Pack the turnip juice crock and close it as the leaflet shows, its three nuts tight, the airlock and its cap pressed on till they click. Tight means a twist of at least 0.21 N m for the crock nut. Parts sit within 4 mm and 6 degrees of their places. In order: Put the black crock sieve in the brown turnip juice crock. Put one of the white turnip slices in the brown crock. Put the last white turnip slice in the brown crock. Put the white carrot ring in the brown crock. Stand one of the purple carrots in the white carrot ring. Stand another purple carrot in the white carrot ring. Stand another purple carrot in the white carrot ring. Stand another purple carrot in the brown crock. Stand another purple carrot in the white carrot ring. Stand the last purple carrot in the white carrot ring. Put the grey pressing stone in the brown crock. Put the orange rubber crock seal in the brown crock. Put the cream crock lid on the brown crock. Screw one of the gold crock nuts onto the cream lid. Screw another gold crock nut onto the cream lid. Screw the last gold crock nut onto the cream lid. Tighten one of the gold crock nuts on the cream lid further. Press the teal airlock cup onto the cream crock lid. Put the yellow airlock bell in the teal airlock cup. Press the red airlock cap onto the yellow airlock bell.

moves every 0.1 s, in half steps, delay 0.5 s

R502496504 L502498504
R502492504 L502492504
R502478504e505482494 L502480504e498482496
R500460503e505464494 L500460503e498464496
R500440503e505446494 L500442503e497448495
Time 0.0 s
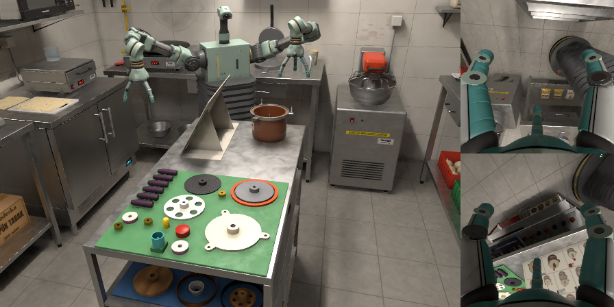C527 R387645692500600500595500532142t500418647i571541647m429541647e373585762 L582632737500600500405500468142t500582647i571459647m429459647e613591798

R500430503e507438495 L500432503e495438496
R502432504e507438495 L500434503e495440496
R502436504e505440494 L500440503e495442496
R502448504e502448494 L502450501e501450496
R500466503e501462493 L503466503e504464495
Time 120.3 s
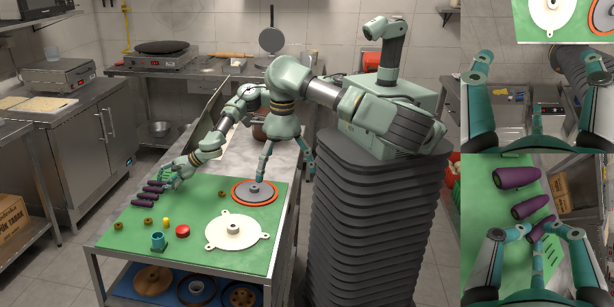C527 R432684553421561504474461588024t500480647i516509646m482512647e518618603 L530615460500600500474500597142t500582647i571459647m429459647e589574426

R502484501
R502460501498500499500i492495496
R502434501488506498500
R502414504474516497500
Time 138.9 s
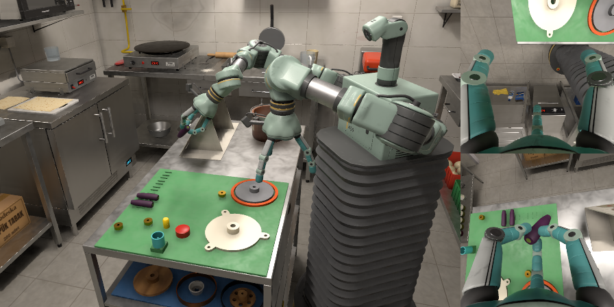C527 R459631567433574507562549561017t500480645i509505643m483510646e528580627 L530615460500600500474500597142t500582647i571459647m429459647e589574426

R600500608467544496500t499516492i496498498m516482488
R596500610470544496500
R594502613471542497500
R592500615474540497500
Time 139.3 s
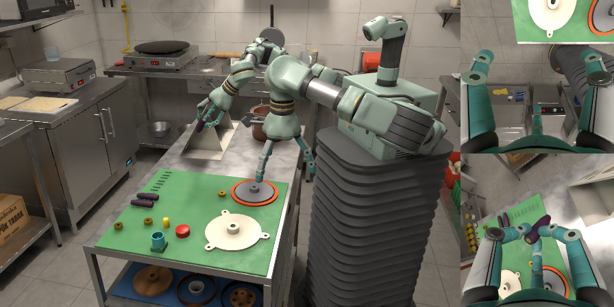C527 R475631581437577508575558532017t500480645i509505643m483510646e535581643 L530615460500600500474500597142t500582647i571459647m429459647e589574426

R591500619476538498500
R588500619477536497500t499515493i497498499
R584498621478534498500
R583498623481530498500
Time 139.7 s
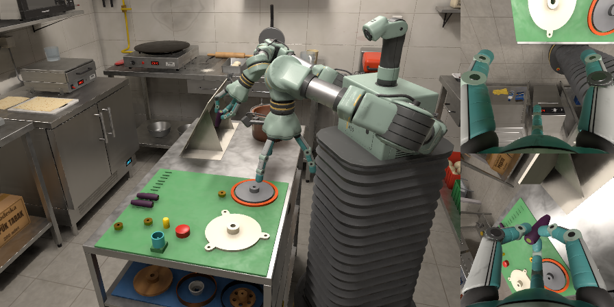C527 R491631599440580508580560500017t500480645i509505643m483510646e546587661 L530615460500600500474500597142t500582647i571459647m429459647e589574426

R582498624484528497500t499515492i498499498m516481487
R581498626486526499500
R576498625486524499500e610600523
R573498625488522498500t499514493m515481488e609586515
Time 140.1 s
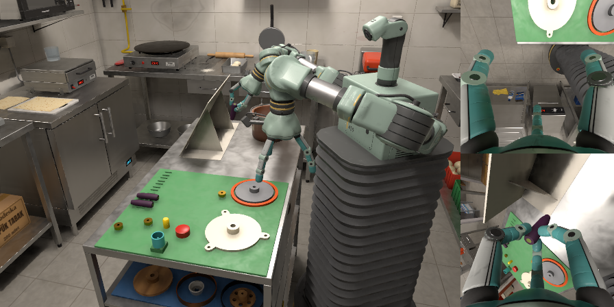C527 R505632618443582509578557473017t500480645i509505643m483510646e564596677 L530615460500600500474500597142t500582647i571459647m429459647e589574426

R570498622488520498500e610566508
R569500624491518498500e618544504
R567514620493516499500t499514493i499499500e622534497
R565538610496514499500
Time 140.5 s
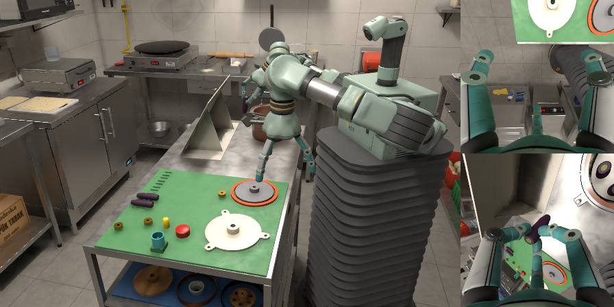C527 R518632639446584509573552455017t500481645i509505643m483510646e585612687 L530615461500600500474500597142t500582647i571459647m429459647e589574426

R551568586497510500500
R535592555
R517594527500504500500t499515493m516482488
R508580509500502500500e533552478
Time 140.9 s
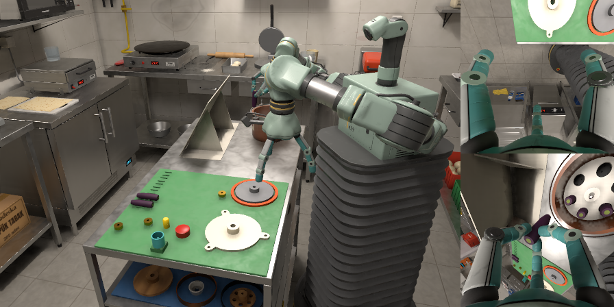C527 R529632660447585509567548443017t500481645i509505642m483510646e604625689 L530615461500600500474500597142t500582647i571459647m429459647e589575426

R504552501
R504526498
hold
hold
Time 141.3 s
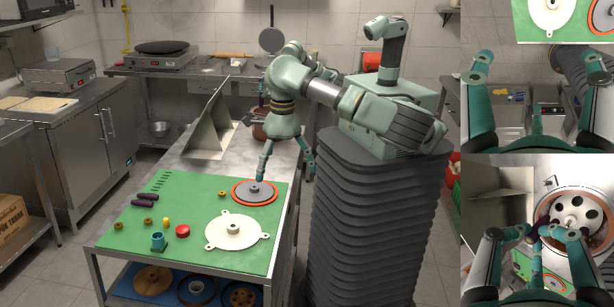C527 R537641676448585510563546438017t500480645i510505643m483510646e622633687 L530615461500600500474500597142t500582647i571459647m429459647e589574426

hold
hold
hold
hold
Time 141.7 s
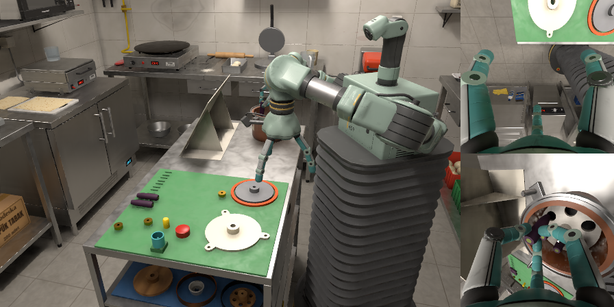C527 R538653677448585510563546437017t500481645i510505643m483510646e627640684 L530615461500600500474500597142t500582647i571459647m429459647e589574426

R503496497
R501496496
hold
Rt499515493i500499500
Rt499515493
Rt499515493
Rt499515493
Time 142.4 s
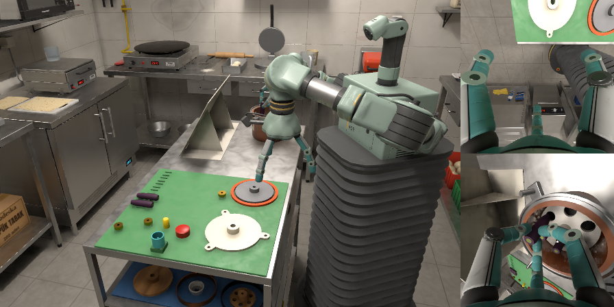C527 R538653677448585510563546437017t500481645i510505643m483510646e627640684 L530615461500600500474500597142t500582647i571459647m429459647e589574426

R504496498500502500500t499515493
R504498498499506502500t499515493
R503498497496514502500
R503500497494524501500
R502500494492534501500e491486508
R502502494490540502500t499515493e495476509
R504502493491544505500e495470509
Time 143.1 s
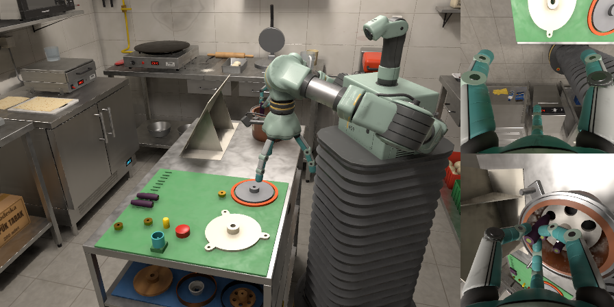C527 R538653677448585510563546437017t500480645i510505643m483510646e627640684 L530615461500600500474500597142t500582647i571459647m429459647e589574426

R504500493491544505500e497468510
R502504494491542505500t499515493e497472510
R502510494493536505500e498472509
R500524497495526503500e505478507
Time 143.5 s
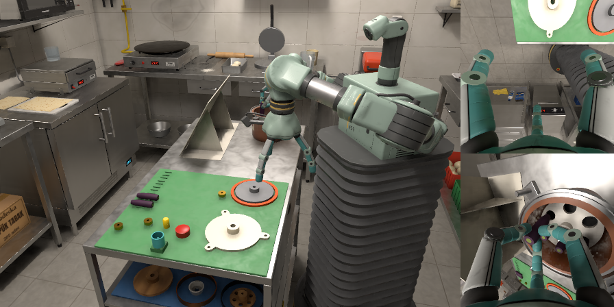C527 R538653677449585514555544429017t500480645i510505643m483510646e626640684 L530615461500600500474500597142t500582647i571459647m429459647e589574426

R500540500e510490500
R500548503499506502500
R500548503
R500540500
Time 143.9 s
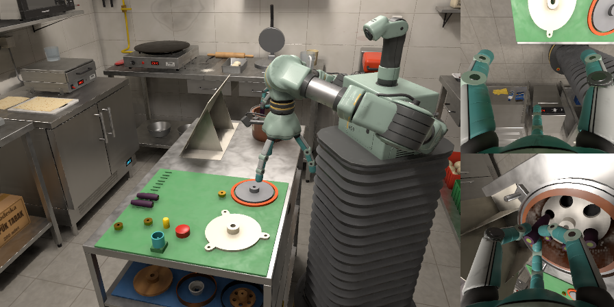C527 R538654676452585521535541415017t500480645i510505643m483510646e626635686 L530615461500600500474500597142t500582647i571459647m429459647e589574426

R500532500
R501522498
hold
hold
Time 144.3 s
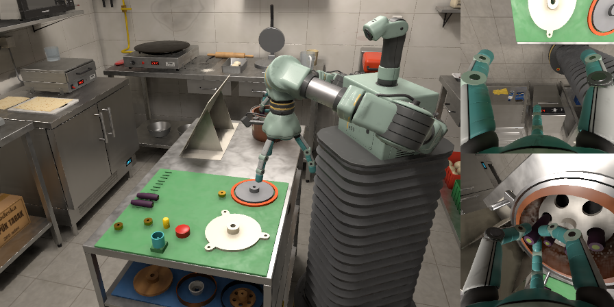C527 R538660676453585525524539411017t500480645i510505643m483510646e627633686 L530615460500600500474500597142t500582647i571459647m429459647e589574426

hold
hold
Rt499508497m509491495
Rt500501500i499500500m501500500
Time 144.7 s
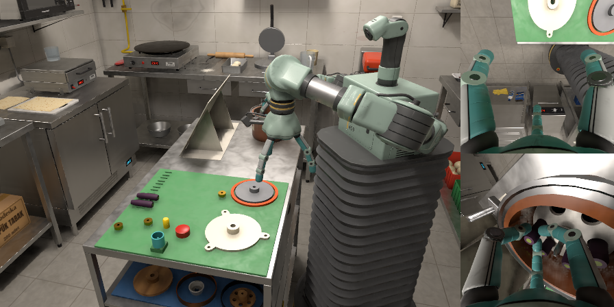C527 R537666676453585525524539411017t500480645i510505643m483510646e629635685 L530615461500600500474500597142t500582647i571459647m429459647e589574426

R503496500t500499500i501501500m499500500
Rt500498500i502501500m498500500
Ri502501500
hold
Rt500500499
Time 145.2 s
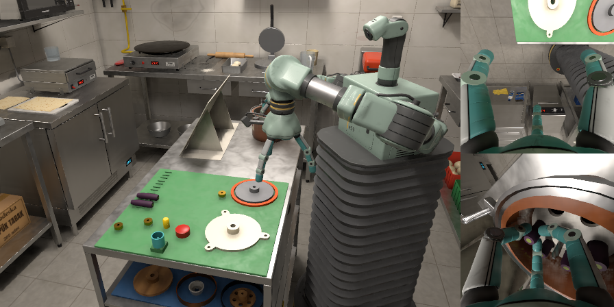C527 R537667676453585525524539411018t500480645i510505643m483510646e629635685 L530615461500600500474500597142t500582647i571459647m429459647e589574426

R503496500
R504482498
R505458497
R503428487504492495500t500499500i501501500m498500499
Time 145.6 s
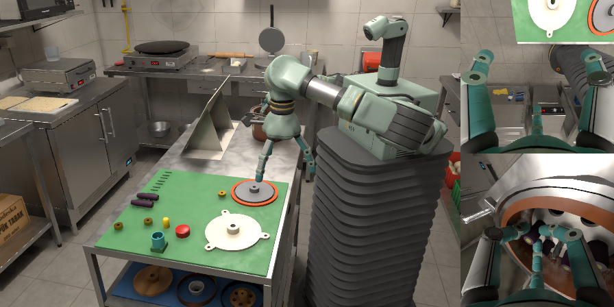C527 R537667676453585525524539411022t500478646i511506643m481512646e629635685 L530615461500600500474500597142t500582647i571459647m429459647e589574426

R500404469508476484500e444434527
R491400441513456475500
R483414411517442467500t500500501i506504502m499501501
R473440388518434466500t500499501i507504502m499501501
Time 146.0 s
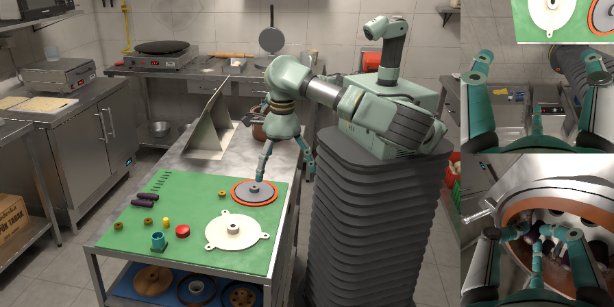C527 R538667677453585525524539411023t500477645i512506643m481511646e629635685 L530615461500600500474500597142t500582647i571459647m429459647e589574426

R469466371519430467500i507504502m499501501
R465482366517428470500t500499501i505503502
R464490361517428473500
R458492365516428477500t500499500
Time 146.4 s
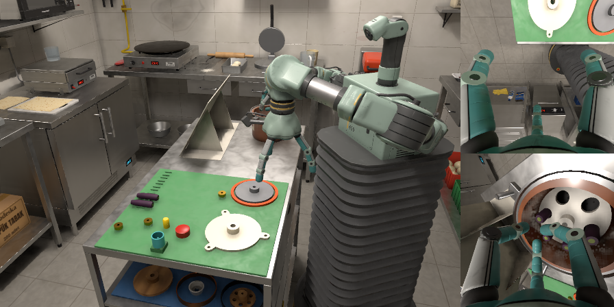C527 R538654673456587523535541416025t500476645i513507643m480511645e623626688 L530615461500600500474500597142t500582647i571459647m429459647e589575426

R456494365517426483500
R450494368517426486500
R443492371519426490500e348466432
R434492373522426495500
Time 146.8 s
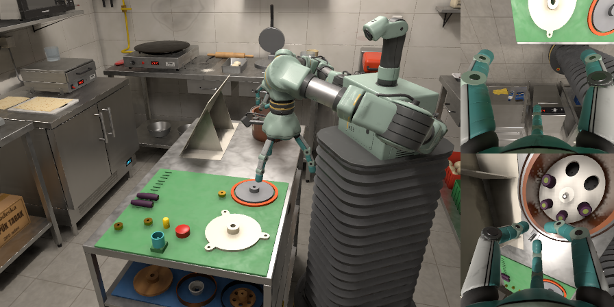C527 R533646653465592518571539441032t500476646i520511646m479512646e601614690 L530615460500600500474500597142t500582647i571459647m429459647e589575426

R425492377523426501500
R422494381526428506500
R416498387528428510500
R412498396533430514500
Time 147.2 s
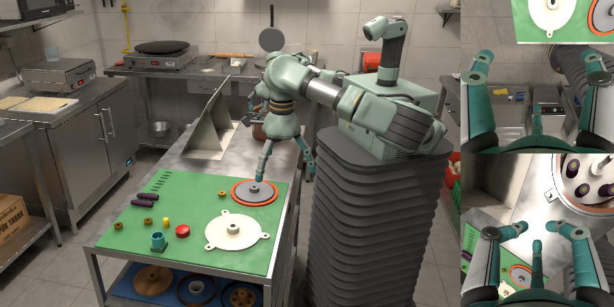C527 R526646631469594514592533479034t500475646i521512647m479512646e574608684 L530615461500600500474500597142t500582647i571459647m429459647e589574426

R405500404536430516500
R398498413538432520500
R392498427541436523500
R388498441545438524500
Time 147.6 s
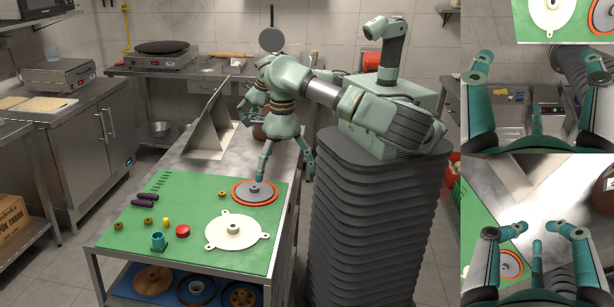C527 R514645610466593513592531523034t500475646i521512647m479512646e552602670 L530615460500600500474500597142t500582647i571459647m429459647e589574426

R386500453548442527500e462470433
R381504462552442525500e469458433
R379506468553444523500e472462436
R376512471553446518500
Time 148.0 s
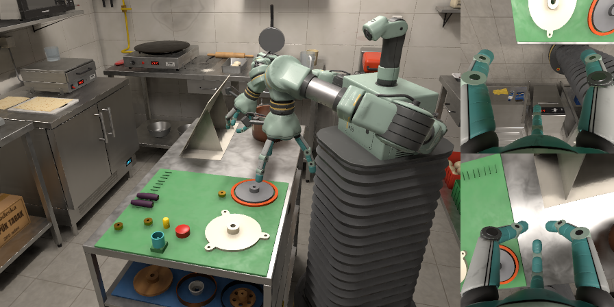C527 R498645594453587514572529563034t500475646i521512647m479512646e538598655 L530615460500600500474500597142t500582647i571459647m429459647e589574426

R374520471552446509500
R376538471554446503500
R382560468555446499500
R403580470551452498500
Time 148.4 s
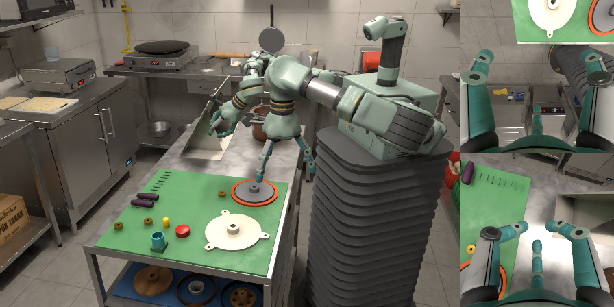C527 R479646584437575517543516589034t500475646i521512647m479512646e531593643 L530615460500600500474500597142t500582647i571459647m429459647e589574426

R431596477544460497500
R460592488531472500500
R483578496
R496550502
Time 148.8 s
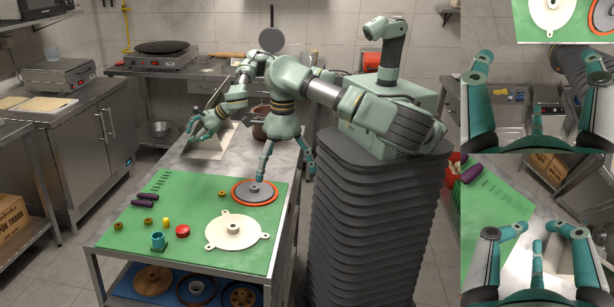C527 R458649579426566517513489599034t500475646i521512647m479512646e526592632 L530615460500600500474500597142t500582647i571459647m429459647e589574426

R500526503500498500500
hold
hold
R503498503500500500500
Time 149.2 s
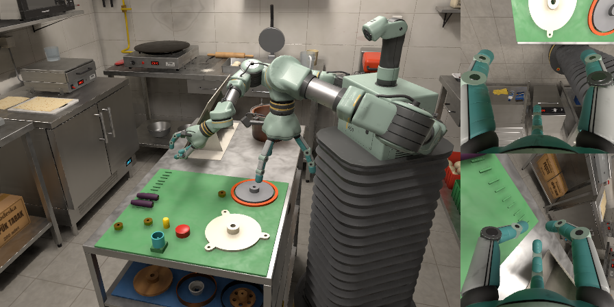C527 R444663574423562516489463592034t500475646i521512647m479512646e521600622 L530615460500600500474500597142t500582647i571459647m429459647e589574426

hold
B501501501
B506508510
B514520526
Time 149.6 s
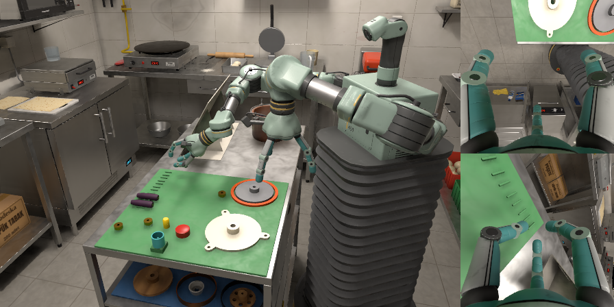C527 R443670574423561515487461591034t500475646i521512647m479512646e520604621 L530615460500600500474500597142t500582647i571459647m429459647e589574426

B521531540
B524535544
B521531538
B513519523
R508492519
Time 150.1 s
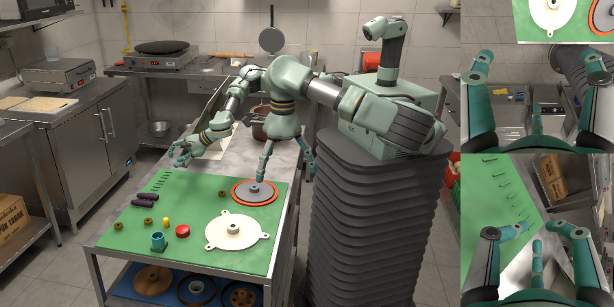C527 R442670572422562514486461591034t500475646i521512647m479512646e519604619 L531615459500600500473500596142t500582647i571459647m429459647e590574424

hold
hold
R500500500
hold
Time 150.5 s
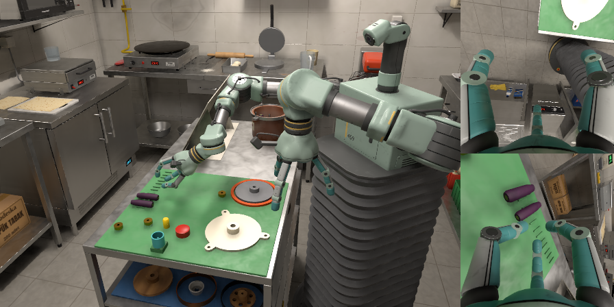C527 R436670532422562506475460588034t500475646i521512647m479512646e507604590 L536617430500600501462499593142t500582647i571459647m429459647e600575405

hold
hold
hold
hold
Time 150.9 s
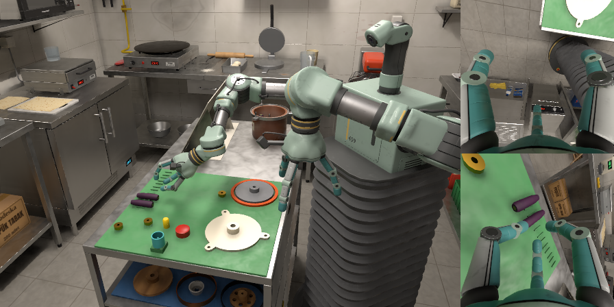C527 R436669532421561504475462589034t500475646i521512647m479512646e506604589 L538614432500600499461500592142t500582647i571459647m429459647e601574403

hold
hold
hold
R501500498
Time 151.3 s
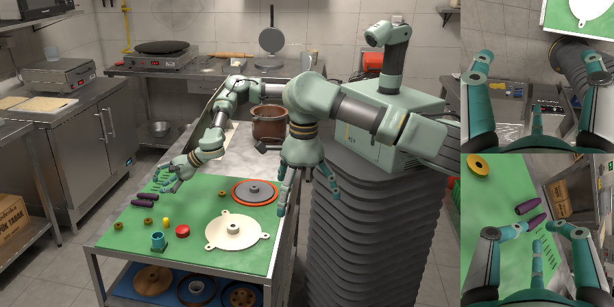C527 R436670528421562504474461588034t500475646i521512647m479512646e506604587 L537616428500600501461499592142t500582647i571459647m429459647e601574403

R493514502
R486532507
R478548508500498500500
R475554505
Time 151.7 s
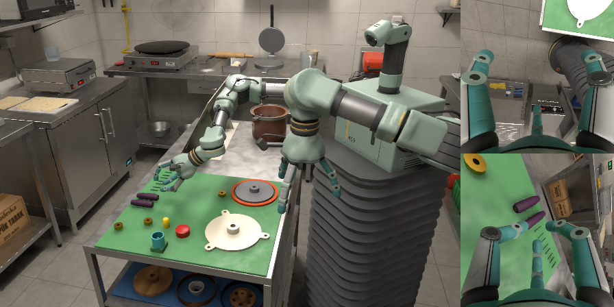C527 R436670530421562504474461588034t500475646i521512647m479512646e506604588 L538615430500600500461500592142t500582647i571459647m429459647e601574403

R472552503
R472544503
R472528506
R475514508
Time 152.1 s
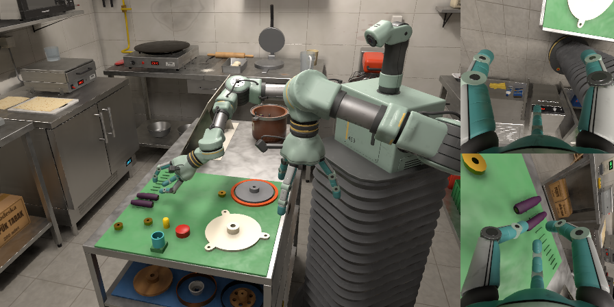C527 R435672530421562504474461588034t500475646i521512647m479512646e506606587 L538615429500600500461500592142t500582647i571459647m429459647e601574403

R484504507
hold
hold
Rt500503500i496498500m503498500
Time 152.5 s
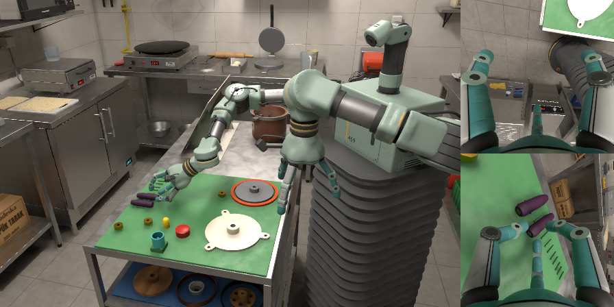C527 R430681531421562504473461588034t500475646i521512647m479512646e506613585 L537615429500600500461500592142t500582647i571459647m429459647e601574403

Rt500504500m504498500
R503498500i496498500m504498500
Rt500504500i496498500m501500500
R503498500t500502499i497498498m503497498
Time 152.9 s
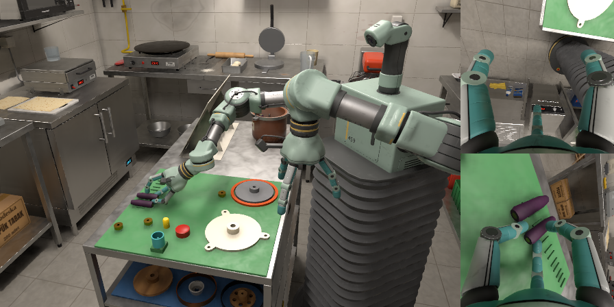C527 R426683531421562504474461588034t500475646i521512647m479512646e506615584 L537615429500600500461500592142t500582647i571459647m429459647e601574403

Rt500505498i493496496m509494496
Rt500505497i493496496m510493495
Rt500506498i493496497
Rt500507497m510492495
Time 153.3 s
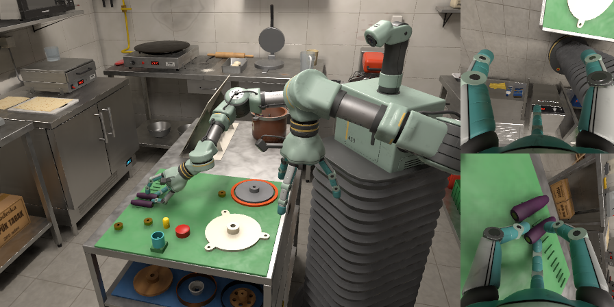C527 R426683531421562504473461588028t500478646i518510647m481511647e506616584 L537615429500600500461500592142t500582647i571459647m429459647e601574403

Rt500509497i492495496m511491494
Rt500510496i490495495m513490493
hold
hold
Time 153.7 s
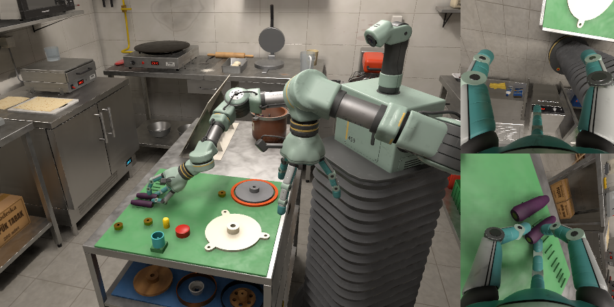C527 R426684531421562504474461588022t500479646i513508644m483511646e506616584 L537615429500600500461500592142t500582647i571459647m429459647e601574403

R505472504
R509444508
R523410519496502499500
R540394536491506498500
R561394555487512497500i493496496m512489493
R578408572484516494500t500510496i492496496m513488493
R590426582478522492500t500512495i490495495m515487491
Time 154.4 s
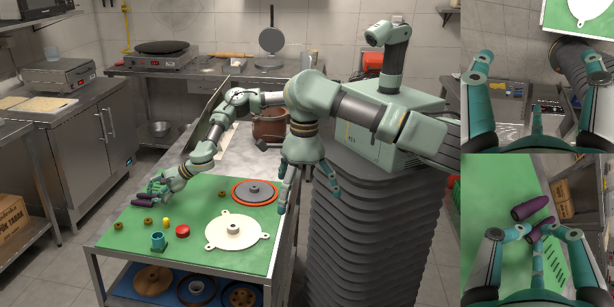C527 R426683531421562504474461588020t500480646i512507644m483511646e506615584 L537615429500600500461500592142t500582647i571459647m429459647e601574403

R598444588474526491500t500513493i489494493m517486489
R603456589469530490500t500514493i488494492m518485488
R606466592466534491500
R606470595462538490500t500513494i489494493
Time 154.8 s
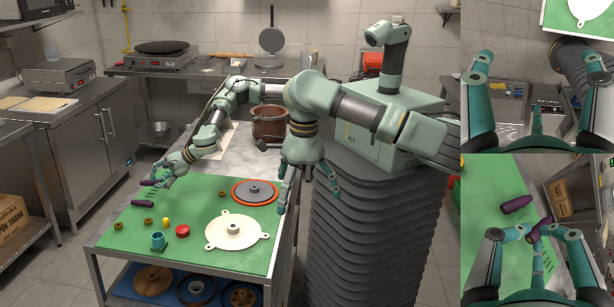C527 R431668536422562503476464590019t500480646i511506644m483511646e507605593 L537615429500600500461500592142t500582647i571459647m429459647e601574403

R606474598460544488500
R604474601456550487500e567504601
R602472602455556486500
R601470601452562486500
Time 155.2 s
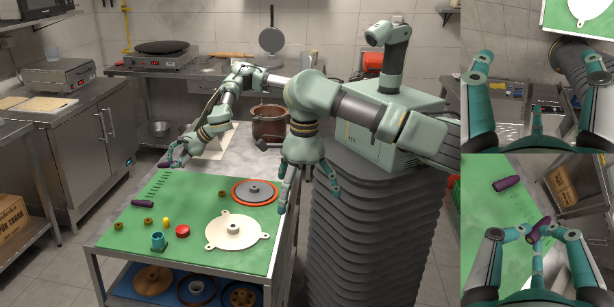C527 R446658550425566505486478597018t500481645i510506643m483511646e513597611 L537615429500600500461500592142t500582647i571459647m429459647e601574403

R599470600450566485500
R598472598449572484500
R598476601449578484500
R596478600447586482500
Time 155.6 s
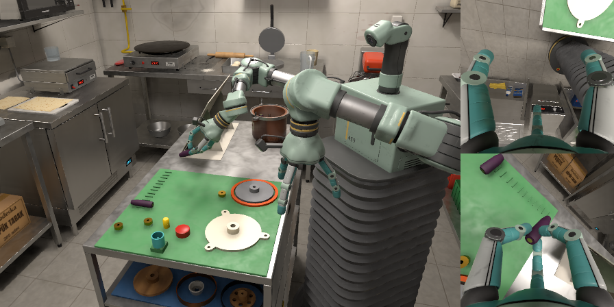C527 R463654566431572506508500600018t500481645i510506643m483510646e523598629 L537615429500600500461500592142t500582647i571459647m429459647e601574403

R594480600450592482500m518484488
R591478598451596483500
R589476596454598483500
R584476593459600484500
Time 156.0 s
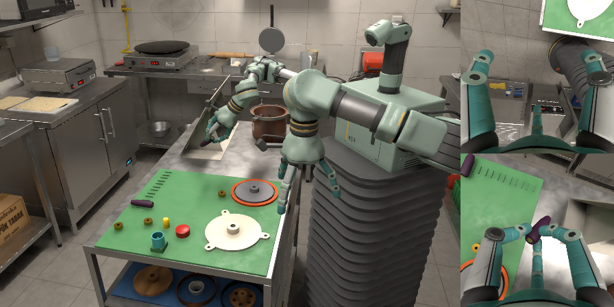C527 R479649582440579507543524587018t500481645i510506643m483510646e536600645 L537615429500600500461500592142t500582647i571459647m429459647e601574403

R581476587461602484500
R576476583466602485500
R572476582469604485500
R570478581473606486500
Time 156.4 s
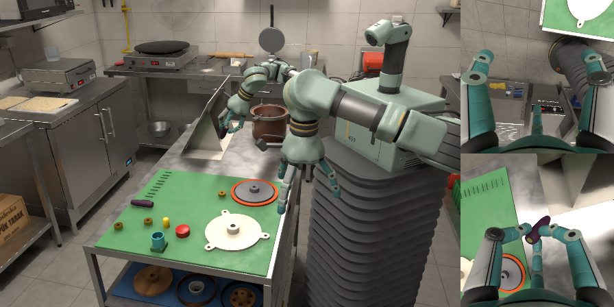C527 R494646599452587510580538547018t500481645i510506643m483510646e551607657 L537615430500600500461500592142t500582647i571459647m429459647e601574403

R569480580477606484500e556494517 Le495500503
R566480577481608485500t499513494i490495494m518484488e557476516 Le495500503
R561478576486608486500e560458515 Le495500503
R558476571492608488500e556452510
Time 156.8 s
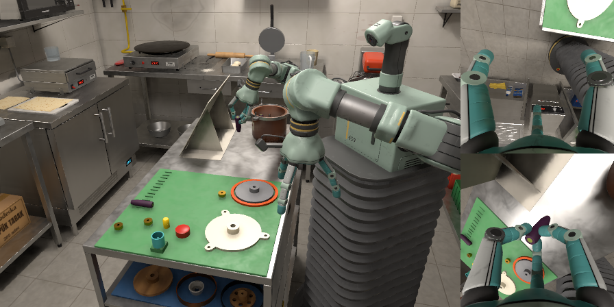C527 R507643614467594512593535488018t500481645i509506643m482510646e563612663 L537615430500600500461500592142t500582647i571459647m429459647e600574403

R557478570496606486500t499511495i494497497m516485490e553444508
R556480567500606487500t499509497i497499499m513487492e553440505
R555482568503606487500t499509496m514487491e556432502
R552484566507606488500t499510496e551430498
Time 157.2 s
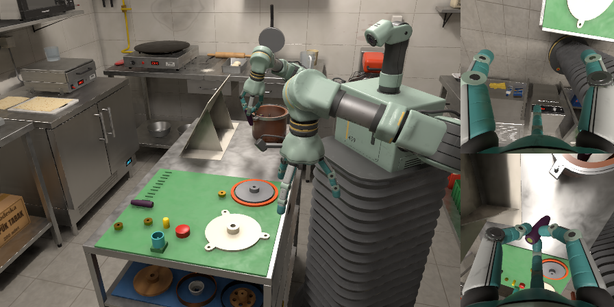C527 R519640628483598513572521433018t500481645i509506643m482510646e573613666 L537615430500600500461500592142t500582647i571459647m429459647e600574403

R549484566512606489500t499510495e545424493
R548486565516606490500e537426489
R548488565520606491500e533424485
R549494563523604491500e528426482
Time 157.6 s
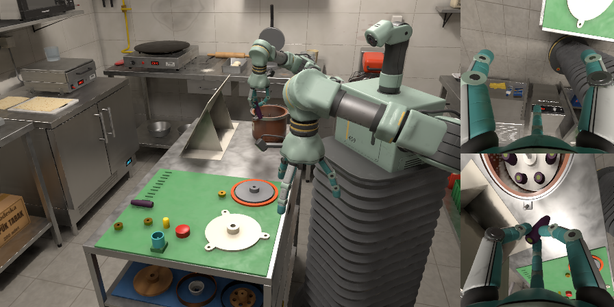C527 R528637640499599514521514403018t500481645i510506643m482510646e583605668 L537615430500600500461500592142t500582647i571459647m429459647e600574403

R550500562529604490500e521430481
R549508561532602490500e511446483
R545516558536602491500e500462487
R541528554539600491500t499510496i498499499m514486491e489482494
